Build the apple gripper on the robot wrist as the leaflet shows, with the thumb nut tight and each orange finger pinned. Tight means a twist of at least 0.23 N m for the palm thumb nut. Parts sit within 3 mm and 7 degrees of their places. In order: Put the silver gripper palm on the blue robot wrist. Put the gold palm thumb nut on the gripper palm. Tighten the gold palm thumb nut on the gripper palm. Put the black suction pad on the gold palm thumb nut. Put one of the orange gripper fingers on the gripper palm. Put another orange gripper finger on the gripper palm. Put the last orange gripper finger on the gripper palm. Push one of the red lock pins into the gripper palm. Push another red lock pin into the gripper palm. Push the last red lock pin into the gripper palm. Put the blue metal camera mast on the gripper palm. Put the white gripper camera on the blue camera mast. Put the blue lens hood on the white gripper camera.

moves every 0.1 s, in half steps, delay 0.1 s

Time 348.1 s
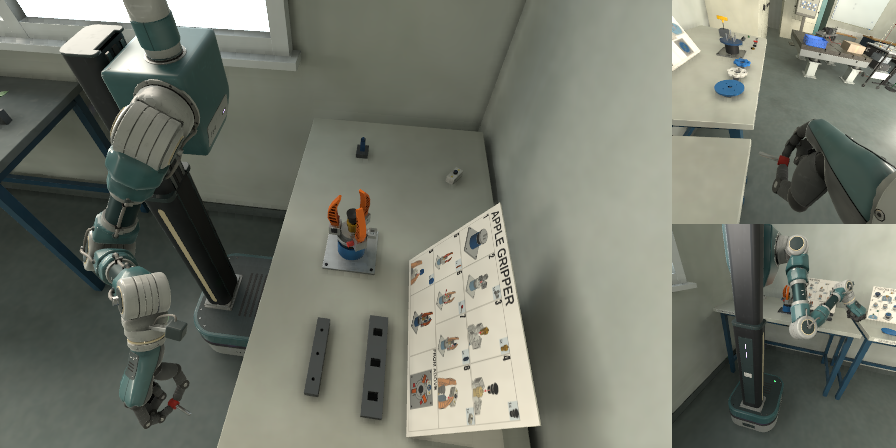C553 R423687286536591480451501413003t518533606i519558608m507544568r490542560l478540554e365683370

hold
R504472504500498500500
R512444508501494501500
R532440518502482504500
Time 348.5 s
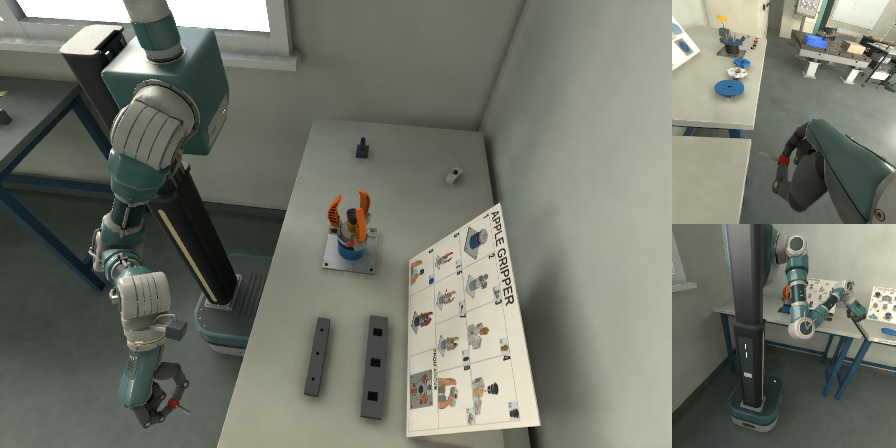C553 R423683287536591481452500413003t518533606i519558608m507544568r490542560l478540554e368684366

R553450528505470507500
R561460533506464508500
R563466537506462508500e512480438
R563468537506462508500e515478438
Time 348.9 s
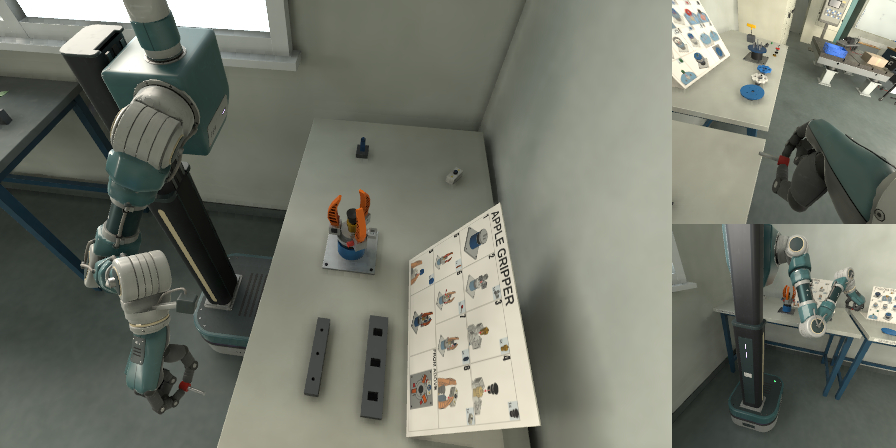C553 R434673293534594492472502404003t518533606i519558608m507544568r490542560l478540554e370680353

R562468536506464508500e513468431
R561470533507464507500e519466431
R560470532507464507500t501501500i500496498e529470435
R563468535507462507500r500500499
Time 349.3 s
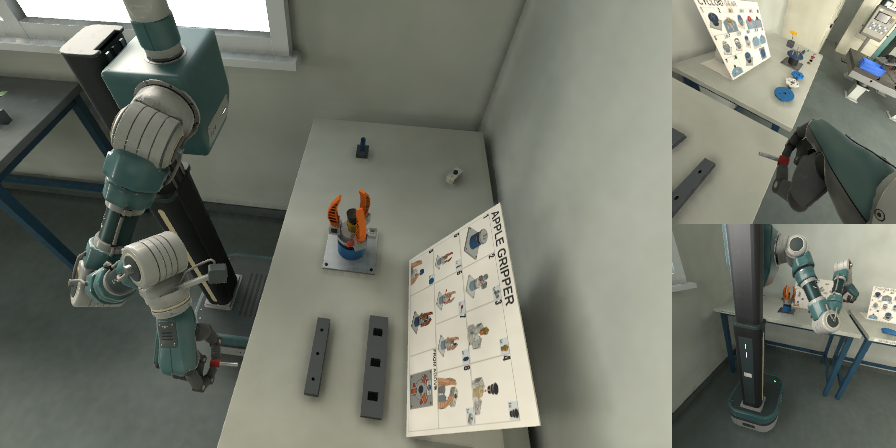C553 R447667301529596505499505400003t518533606i519558608m507544568r490542560l478540554e374674339

R564468536507462507500t501502499m500500499
R562470536506464508500i501495497m500500498r500500498l500501499
R560472538506464508500r500501498
R562472539507464507500m500501498l500501499
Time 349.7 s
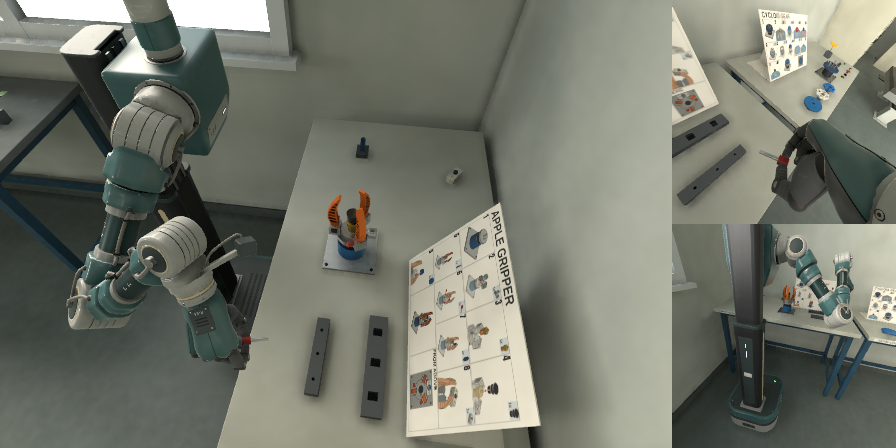C553 R460660308520597516525511404003t519533607i518557608m507544566r490542559l478541554e385666325

R563474540507462507500i501496498
R560476540507462507500
R559480542506464505500e539450457
R561484543506464505500
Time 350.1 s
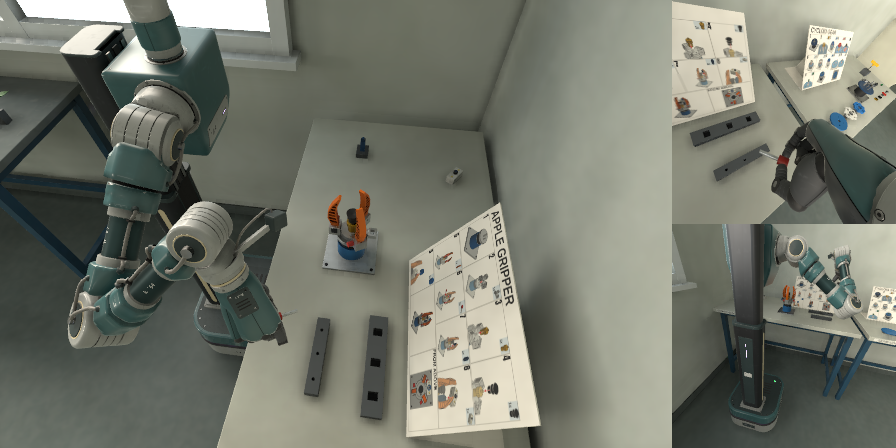C553 R472656316509596524547517414003t519533607i519557607m507545565r490542558l478541553e393659317

R561486546507464507500
R562490547507464507500
R564494549506464505500
R555496546506466503500
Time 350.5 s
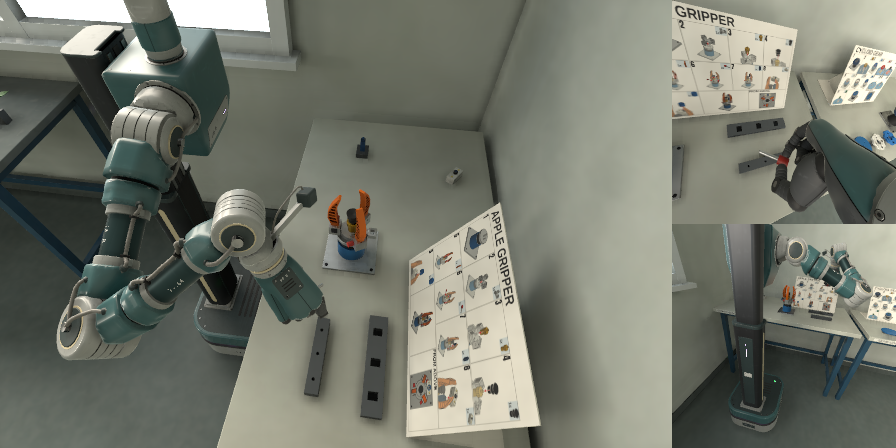C553 R485653325496595530567525430003t519533607i519557607m507545565r490542558l478541553e402645307

R546496544506470503500
R542498540506474503500e536456489
R543498539506476503500e558508504
R546500541507476504500t499502498r500500499l501500499e573544514
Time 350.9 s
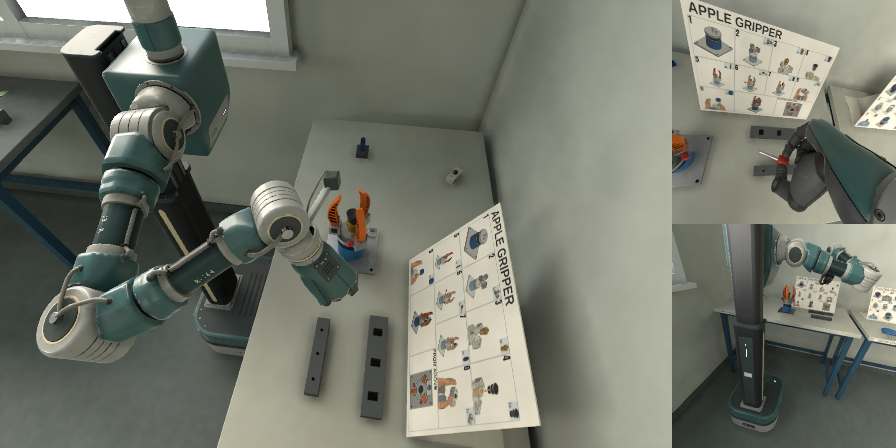C553 R496653335484594531581530450003t519533607i519557607m507545565r490542558l478541553e413632303

R548500545506474505500t499501499i500497499m500499501r500499500l501500500
R553498552506468505500m500499502r500499501l501499501
R557498559506464505500r500499502e591526530
R557500559506464505500m500500502l500499502
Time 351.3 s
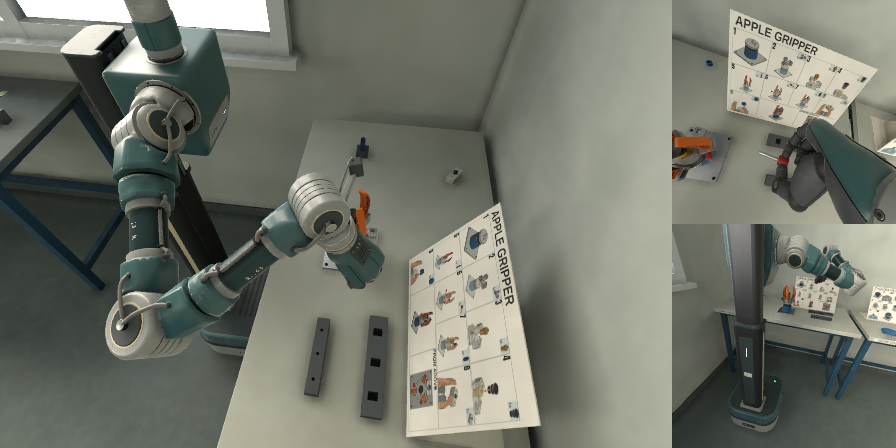C553 R505653343474592531588536467003t518533607i518558608m507544566r490542558l479541553e428639307

R556502558506464505500
R554500556506464505500
R554498556506464505500
R557496556505464507500
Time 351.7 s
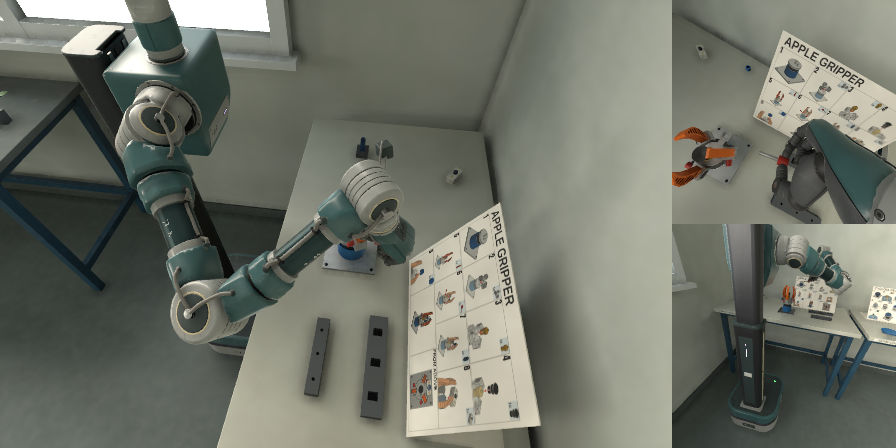C553 R518653355462589527591541494003t518533607i518558608m507544567r490541560l478540555e448642316

R556500555505464507500
R547506555506464505500
R534518552507464507500r500500501
R523528550507464507500i501496498
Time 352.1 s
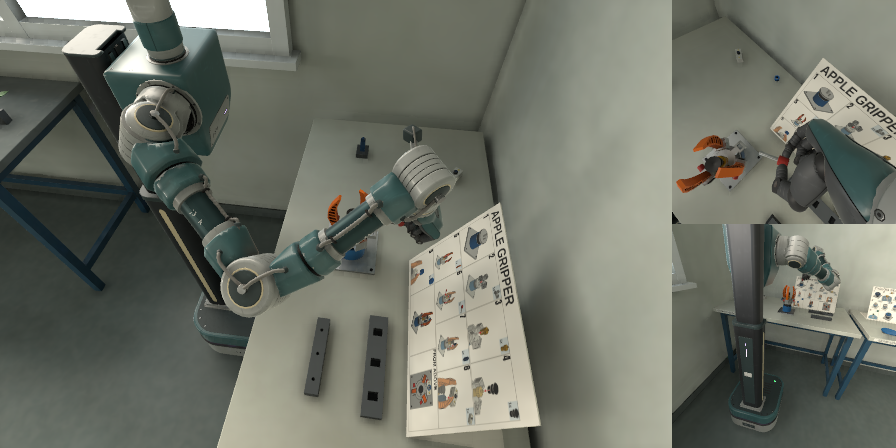C553 R529653366451585518586546521003t518533607i518558608m507544567r490541560l478540555e465641327

R513538549506464505500t500502499m500500499r500501499l500500499e529494528
R503550548505464507500e518488516
R494556546505466507500m500500498r500501498l500501498e515492513
R490560547506466505500e514504518
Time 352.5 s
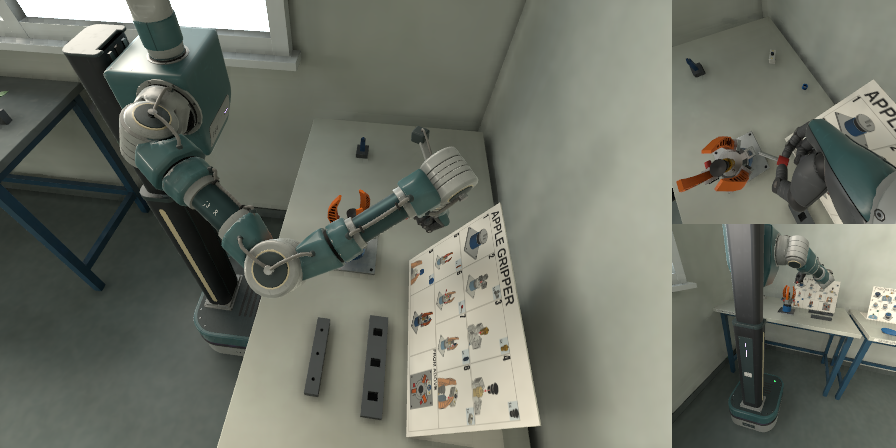C553 R532663377441581506572549548003t518533607i519557608m507544567r490542559l478540554e472640335

R487562542506470505500m500501498r500500499e511518523
R490562526504480504500t499502498e504524520
R495554512501490501500t499501499i500497499m499500500l501500500e498520511
R497536506m500499502r500500501l501500501
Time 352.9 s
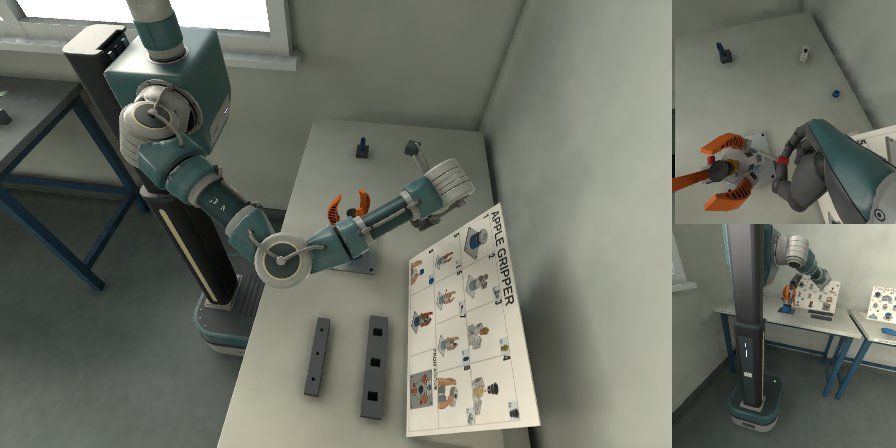C553 R531675383438578497560550562003t518533607i519557608m507545565r490542558l478541553e473643338

R497520506
Ri501497498m500500502r500499502l500499502
hold
hold
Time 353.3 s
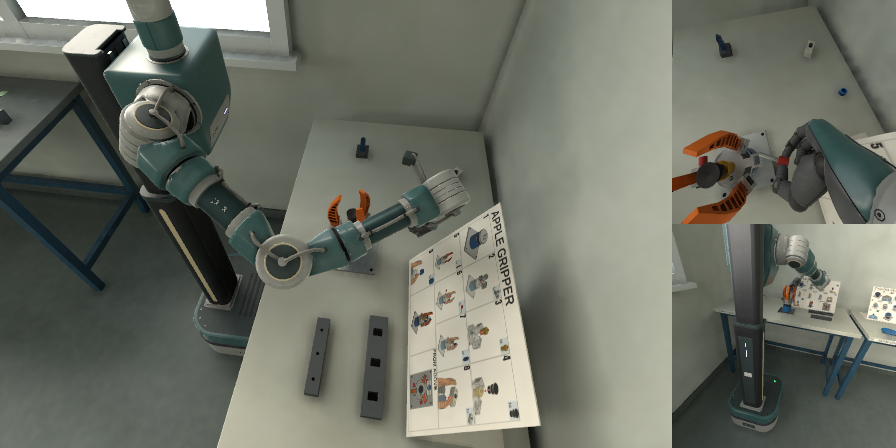C553 R531681384438578496559550563003t517533606i519558608m507544567r490542560l479540554e473645339

hold
hold
R497498503
R496496504
hold
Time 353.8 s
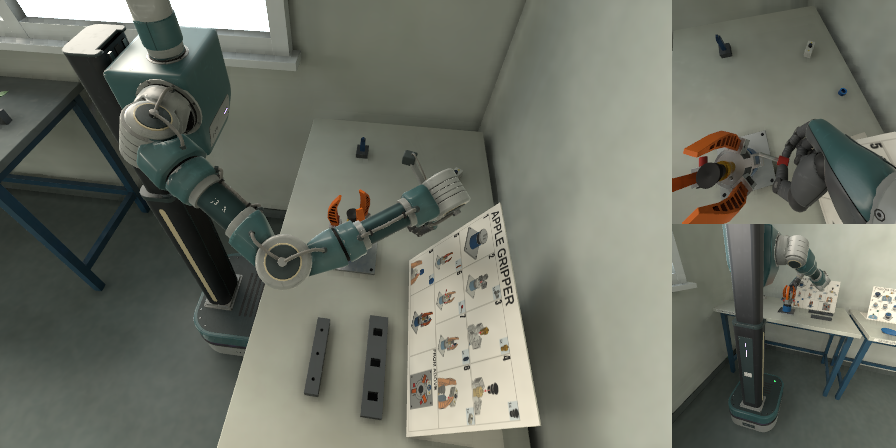C553 R531680384438578496559550563003t517533606i519558608m506544567r490541560l478540555e473645339

hold
hold
R497508503
R495520506
R492530509
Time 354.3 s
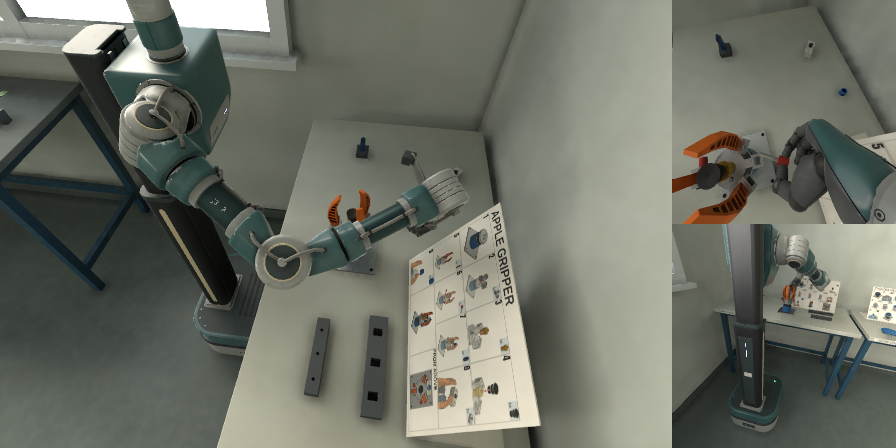C553 R530682385438578496559550563003t517533606i519558608m506544567r490541560l478540555e472646339

R491536510500498500500
R489538512
R488536513500498497500
R484526515
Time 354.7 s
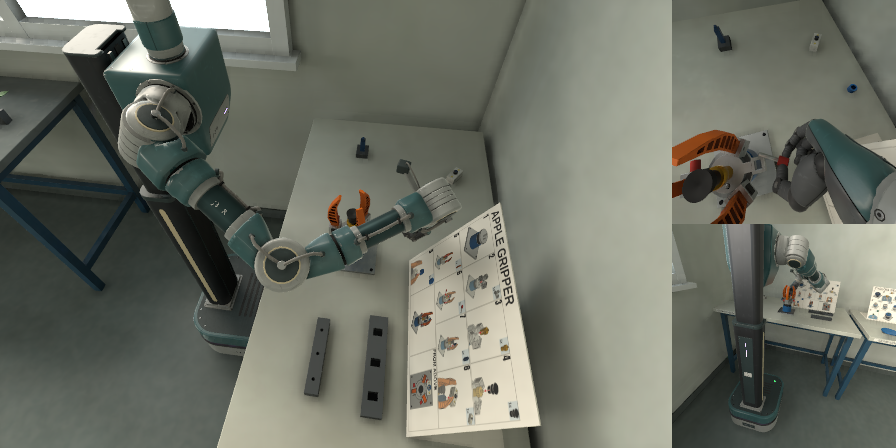C553 R528691387438579496559550564003t517533606i519558608m506544567r490541560l478540555e471650339

R481514515
R482506514
R489500512
R495498506
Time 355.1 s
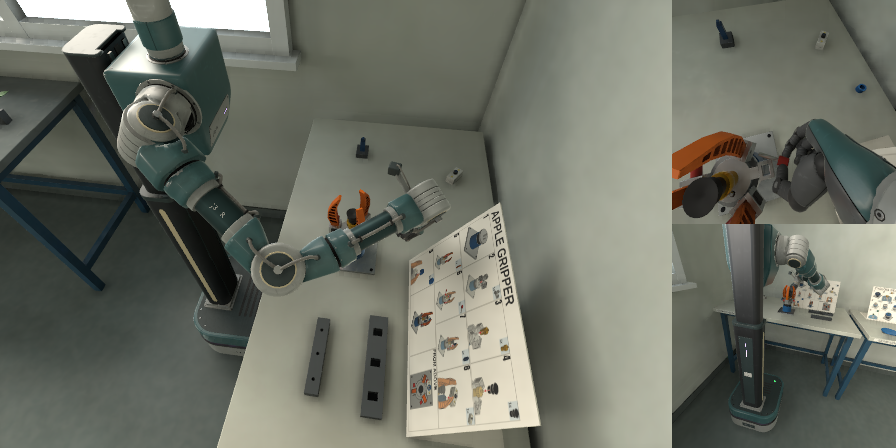C553 R525693389439579495559549564003t517533606i519558608m506544567r490541560l478540555e469652339

hold
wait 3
R496498504
R492498506
R486498506501502501500
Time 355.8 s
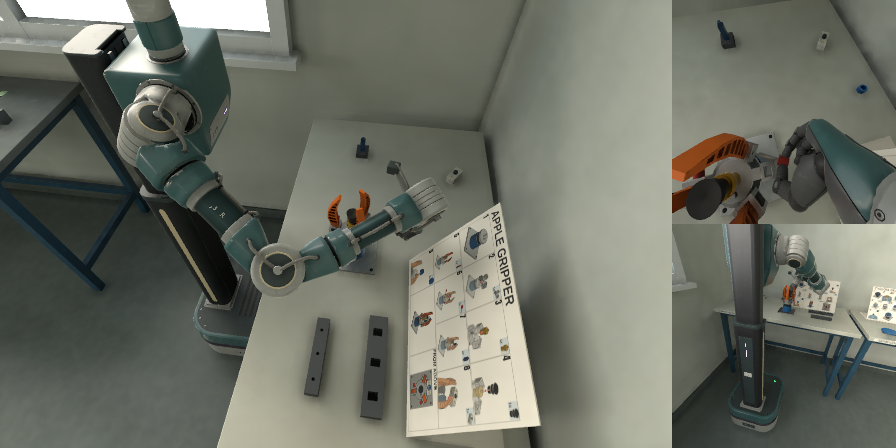C553 R525692390439579495559549564003t517533606i519558608m506544567r490541560l478540555e469652338

R485498508
R488498508
R489498509
R489500509
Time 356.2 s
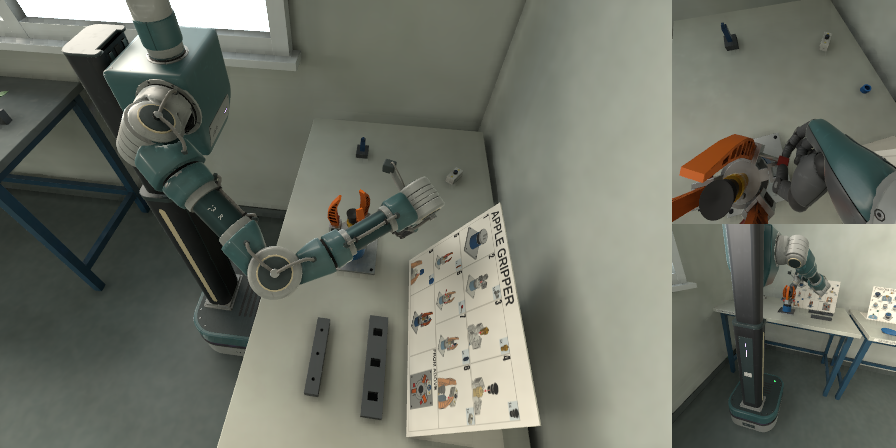C553 R522692391438579497559549564003t517533606i519558608m506544567r490541560l478540555e467653338

R489500509
R491498508
R491498508
R489500509
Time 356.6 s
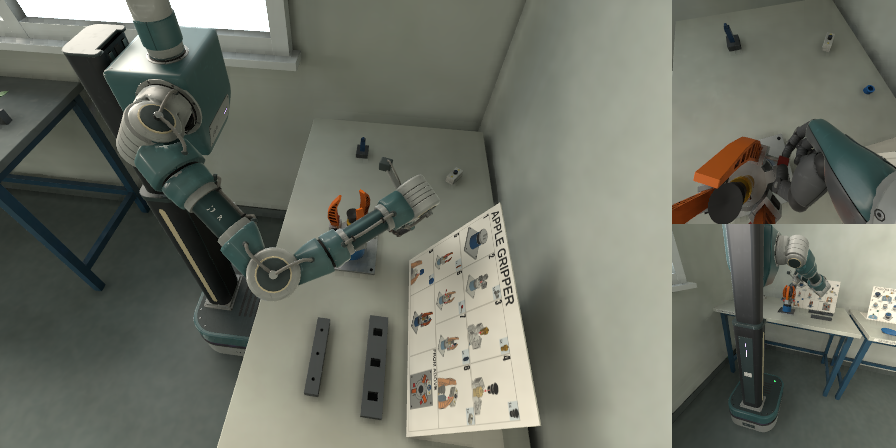C553 R521692392438579497559549564003t517533606i519558608m506544567r490541560l478540555e467653337

R489500509
R489498509
R489498509
R489498509
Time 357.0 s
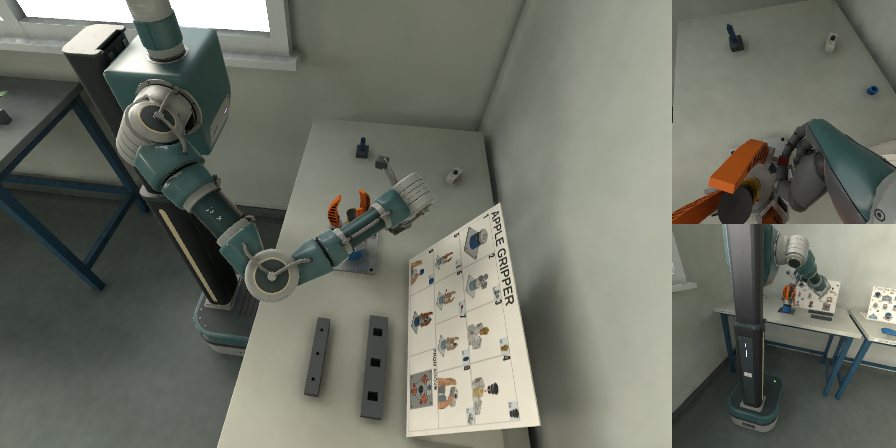C553 R519692394438579497559549564003t517533606i519558608m506544567r490541560l478540555e466654337

R489498509t501501499m500500501
R489498509
R492498509
R495498506
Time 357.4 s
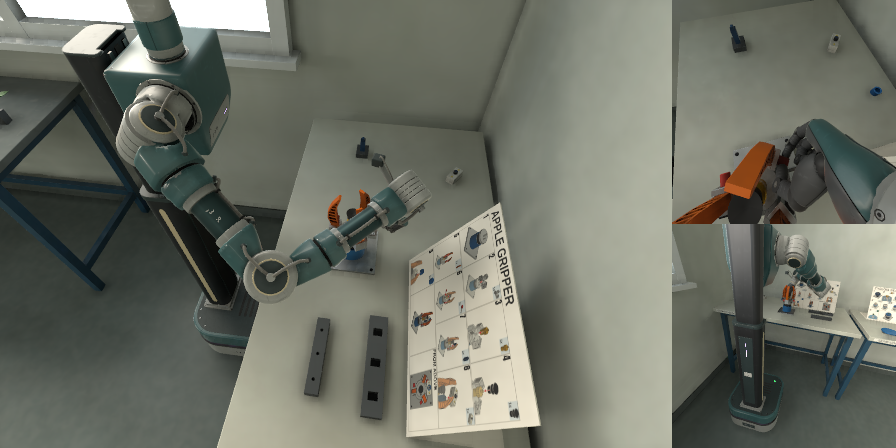C553 R517692396438579497559549564003t518533606i519558608m506544568r490541560l478540555e465655337

hold
hold
hold
Ri500499500
R496500504t500499500i500501500
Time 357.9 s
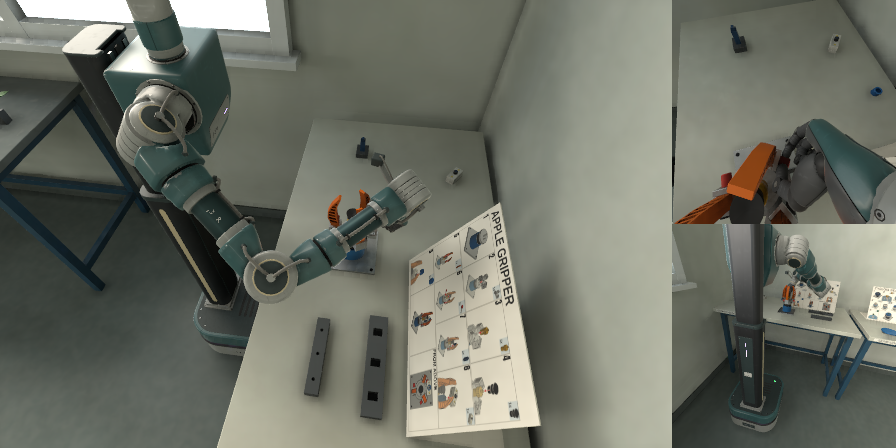C553 R517692396438579497559549564003t518533606i519558608m506544568r490541560l478540555e465655337

R496502504500500503500t500498500
Rt500497501i500502500
R499500501500500500500t501497501i500502500
R507496498t501494502i500504500
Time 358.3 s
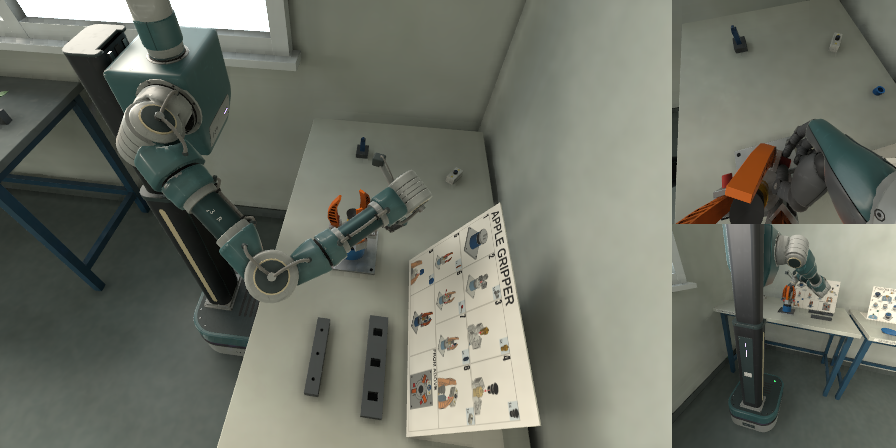C553 R517692396437578497559550564006t517531606i519560608m506544568r490541560l478540555e465655337

R520492496
R532484494t500498500i499504500m500500502r500500502l500500501
R538474494t500501499m500499504l501499502
R538450496m500499504r500500503l501499503
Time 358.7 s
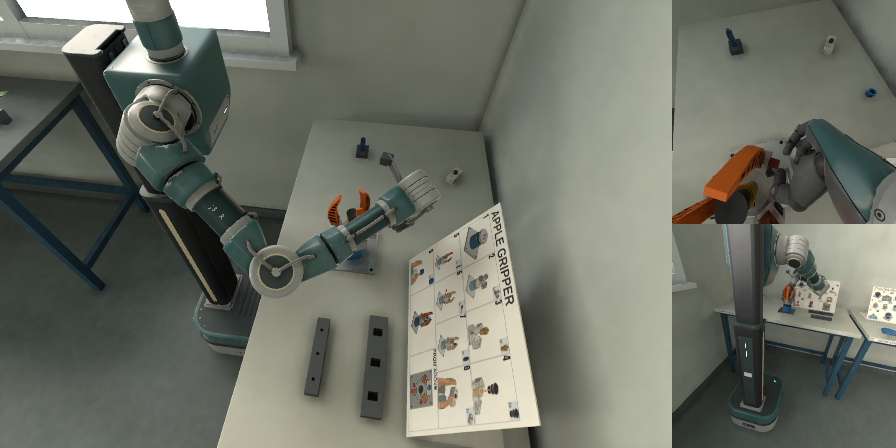C553 R523689394437578497559549564012t518527607i518565608m506544570r490541562l478540556e469652340

R535428499m500500504
R531414517r500500502l500500502
R528412535r500500502l500500502e544450529
R523420553
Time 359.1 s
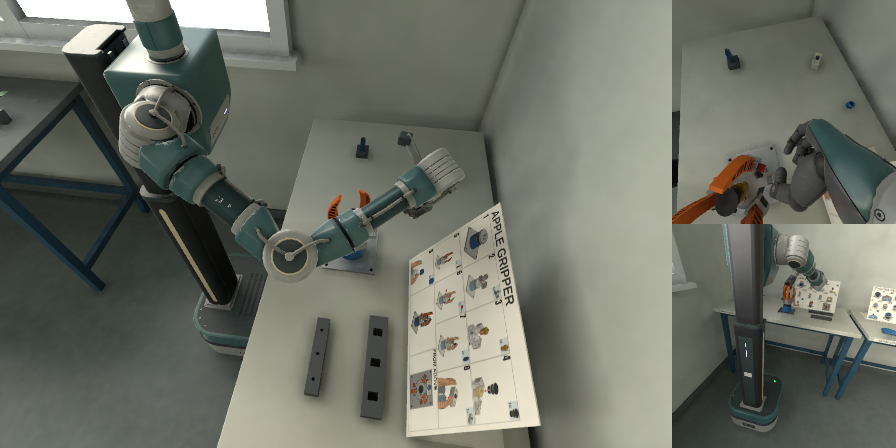C553 R530672397438578497559549564011t518528606i518565608m506544574r490541564l479539559e478643344

R516432560r500499501
R509448553r500499501e529464531
R502462540e521462516
R500476524
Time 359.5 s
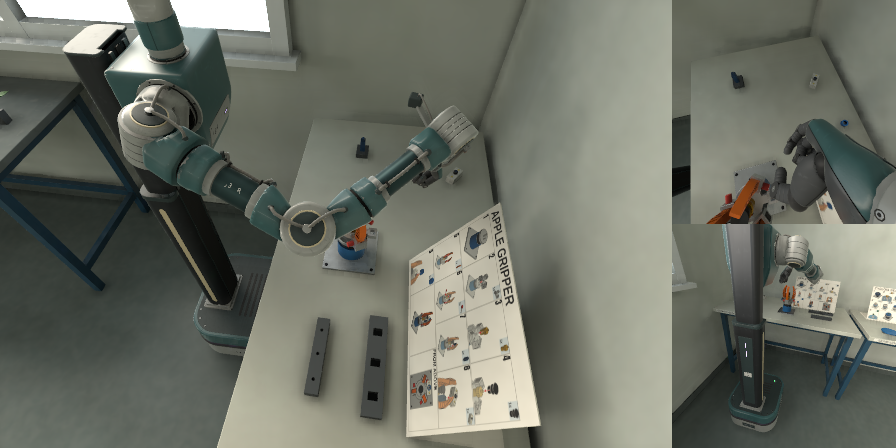C553 R533660408438578497559550564011t518528606i518565608m506544574r490540566l479539560e484635350

R501486514
hold
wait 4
R497500503
hold
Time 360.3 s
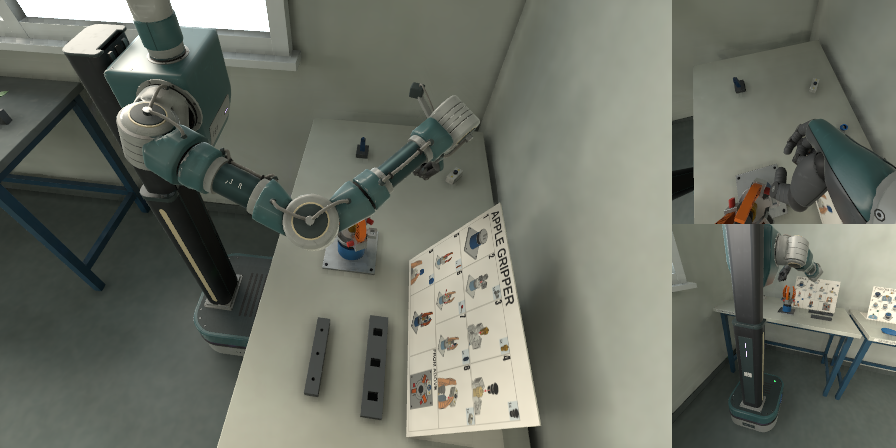C553 R534659409438578497559549564011t518528606i518565608m506544574r490540566l479539560e485634351

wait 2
Rt500498504i499504506
Rt500487514i497516515
Rt499475518i497531516
Rt500469513i499534508
Rt499472503
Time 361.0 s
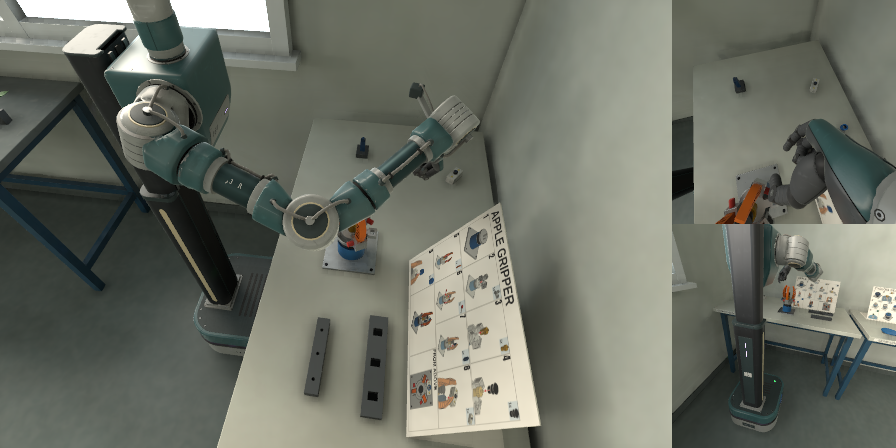C553 R534659409438578497559549564043t518510623i514591626m506544574r490540566l479539560e485634351

Rt498484498i501509498
Rt497493498
hold
hold
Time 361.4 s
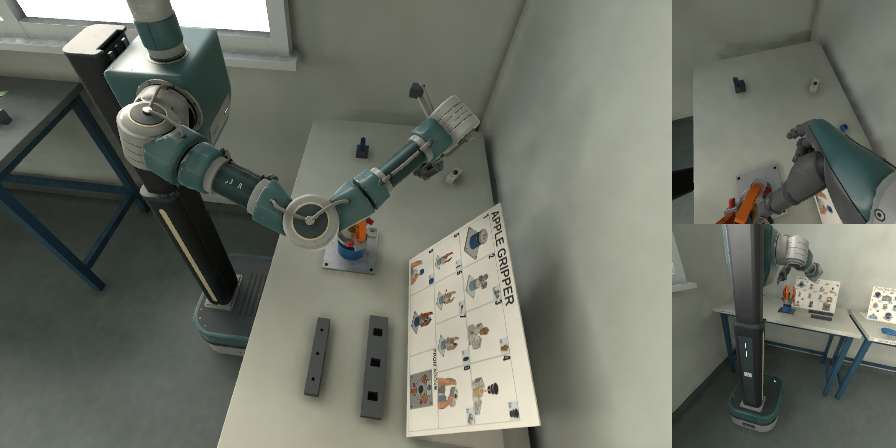C553 R534659409438578497559549564071t516489623i515605624m506544574r490540566l479539560e485634351

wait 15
R510526482508502497500t500501501i500495502
R523554459516504491500t500504501
R529576437523506489500
R524584431527508484500i500495501
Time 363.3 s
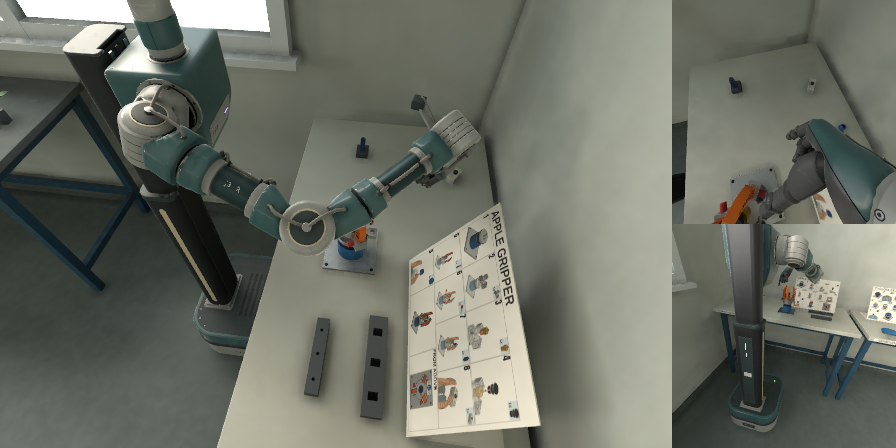C553 R537667404441581505562541567068t515490624i515601625m506544574r490540566l479539560e480640346

R507588429527508484500t500506502i500492502m500500497r500500498l500501498
R486586429527508484500t500503501i499500500m500499500r499500500l501500500
R462584437527508484500t500499500i500504499m500500501r500500501l500500501
R444582445526508486500t500498499r500500501e408556444
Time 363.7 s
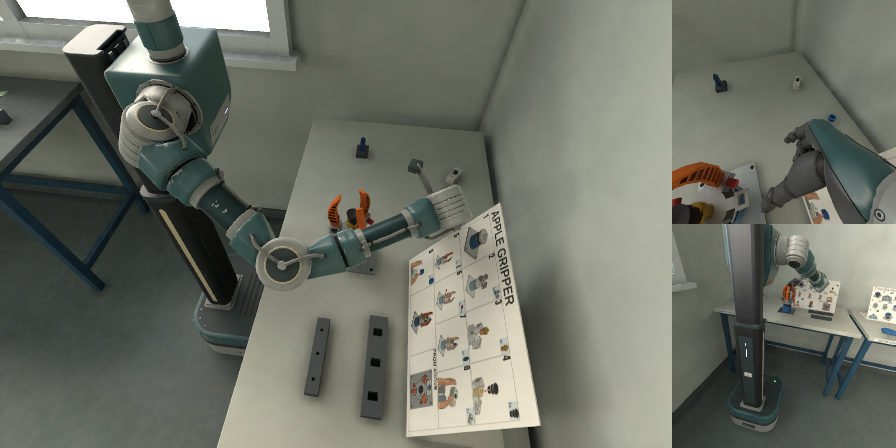C553 R539683390450583523569522569060t515495625i515596627m506544572r490540565l479539558e470650338

R445570456523506489500e415544457
R454554467519506490500e432532471
R468536482512504492500
R478518491505502497500
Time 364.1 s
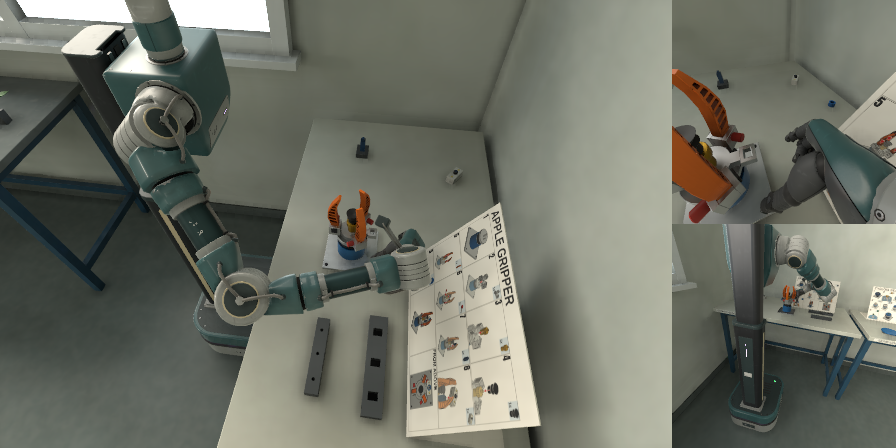C553 R528700380460582541574502568063t515493624i515599626m506544574r490540566l479539560e449661328

R489506498503500500500
hold
hold
hold
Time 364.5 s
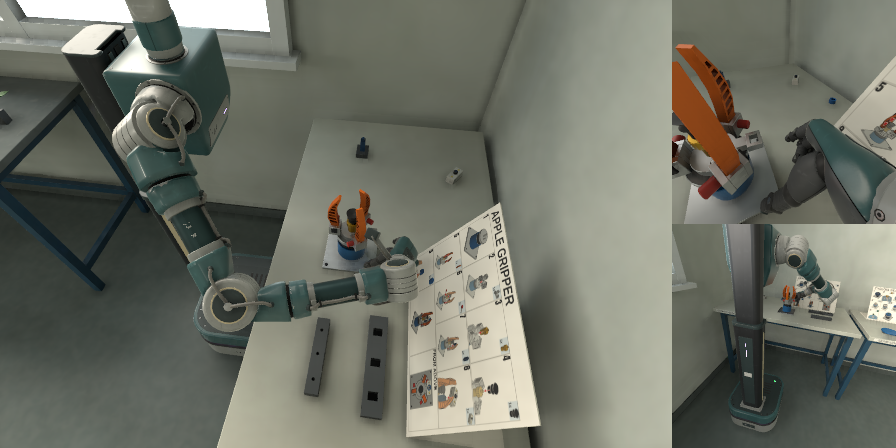C553 R526701379461582543574500567063t515493624i515599626m506544574r490540566l479539560e448661327

R499496501
R497488503e501490501
R497478503e501478501
R499468501e501466501
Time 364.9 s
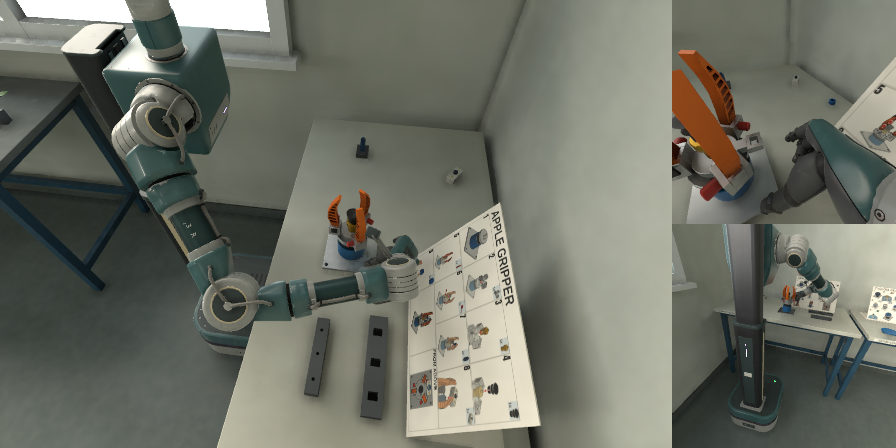C553 R526699379461582542574500568063t515493624i515599626m506544574r490540566l479539560e448660327

R499458501e501460501
R499448501e501456499
R497448503e501456499
R497454503e501458501
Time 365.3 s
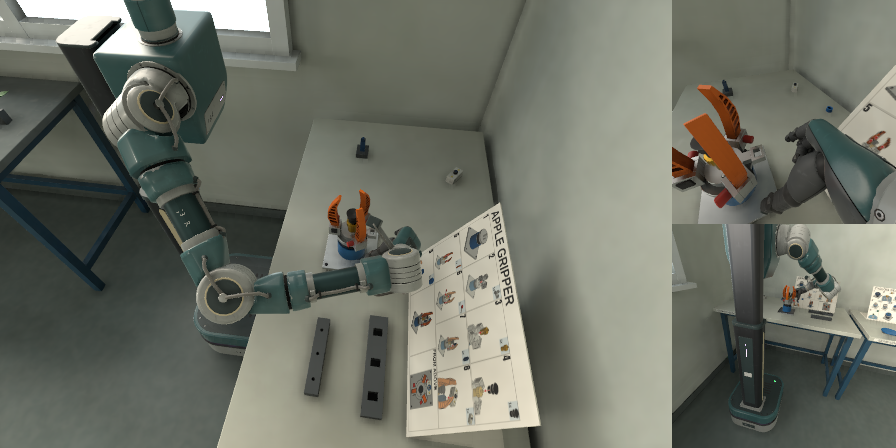C553 R526689379461582542574500567063t515493624i515599626m506544574r490540566l479539560e448650327

R499456501e501458501
R497458503e501460501
R497458503e501460501
R497458503e501458501
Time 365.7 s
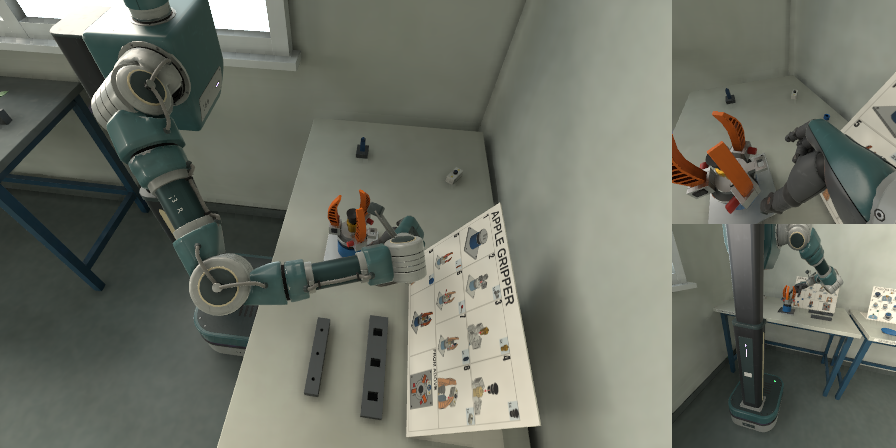C553 R526679379461582542574500567063t515493624i515599626m506544574r490540566l479539560e448641327

R499456501e501456501
R499456501e501456501
R497456503e501456501
R497458503e501456501
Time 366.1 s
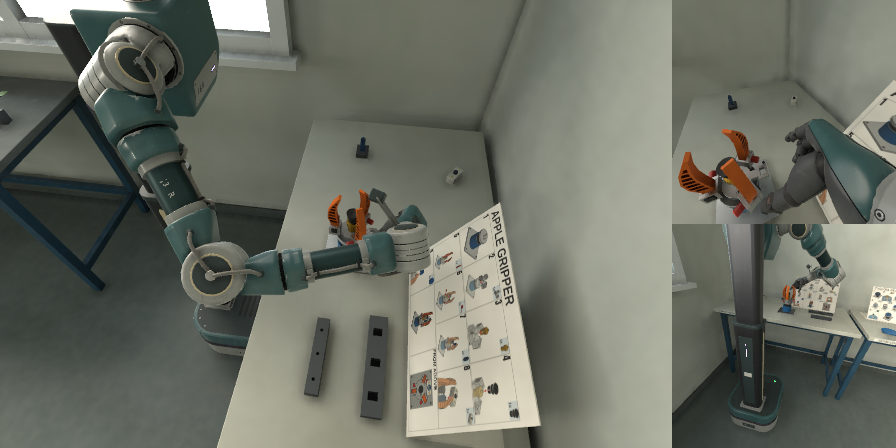C553 R526670379461582542574500567063t515493624i515599626m506544574r490540566l479539560e448631327

R497456503e501456501
R499454501e501456501
R499454501e501456501
R497456503e501458501
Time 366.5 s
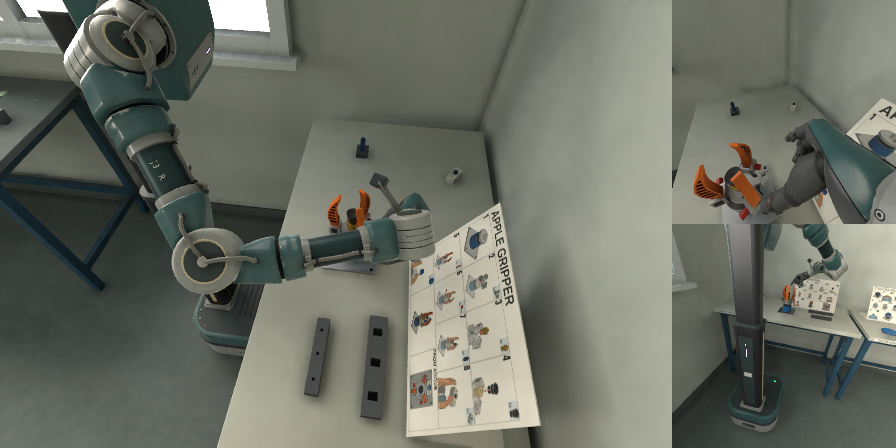C553 R526662379461582542574500567063t515493624i515599626m506544574r490540566l479539560e448624327

R497456503e501458501
R497462503e501458501
R499470501e502462504
R499480501e502476504
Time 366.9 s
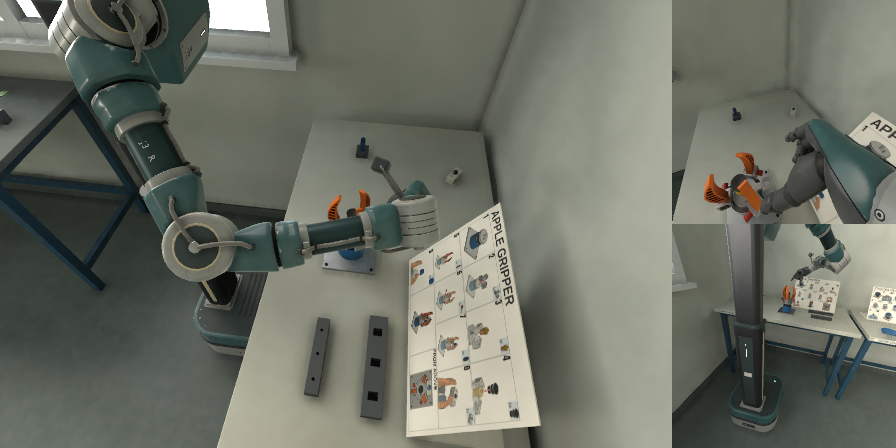C553 R526653379461582542574500568063t515493624i515599626m506544574r490540566l479539560e448615327

hold
hold
hold
hold
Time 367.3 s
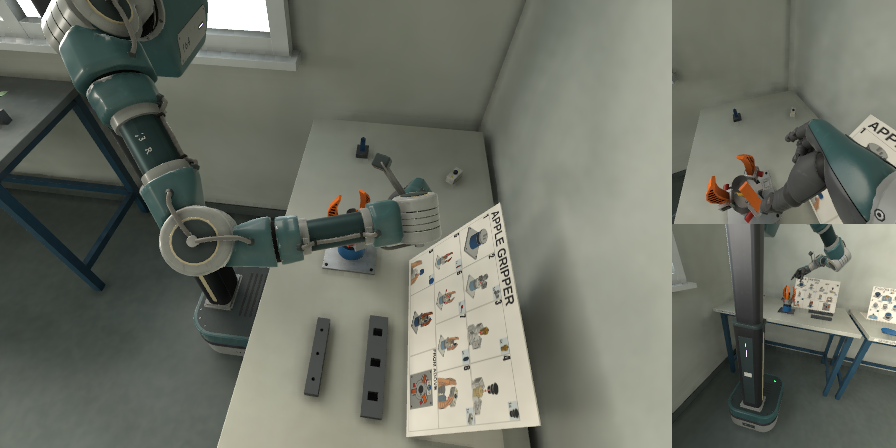C553 R526652379461582542574500567063t515493624i515599626m506544574r490540566l479539560e448612327

B500500501
R497498503 B500502507
B499506519
B498509532
B498513544
